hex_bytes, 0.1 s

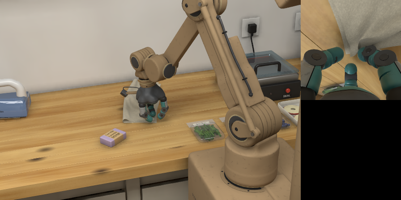R -17 855 1620, 14 99 -4, 70 -8 71, 26, tips 0 -24 120, 21 12 120, -19 11 120. Camera 885, -2 44 90, 100 4 0

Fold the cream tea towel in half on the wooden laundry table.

7E47F27E4800800800A388008008007EF7F1809800800800
